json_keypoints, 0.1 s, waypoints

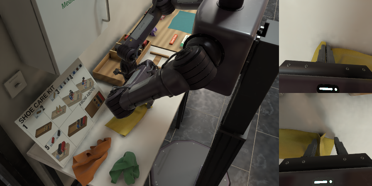R 409 -11 784, -14 2 -99, 7 -100 -3, 48. L 310 3 778, 14 2 -99, -8 100 0, 2. Base. Camera -33 747 1781, 32 -59 -74, -88 -48 0
{"right": {"points": [426.3, -13.4, 903.1, 406.9, 23.2, 785.4, 411.5, -44.9, 783.3]}, "left": {"points": [293.0, 1.3, 897.0, 308.8, 14.3, 778.3, 310.5, -7.9, 778.2]}, "base": [0.0, 0.0, 0.000]}

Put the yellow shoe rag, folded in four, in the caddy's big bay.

{"right": {"points": [426.1, -16.3, 903.5, 407.1, 20.2, 785.7, 411.7, -47.9, 783.7]}, "left": {"points": [294.0, 1.0, 898.0, 309.5, 14.3, 779.2, 311.1, -8.5, 779.0]}, "base": [0.3, 0.0, 0.000]}
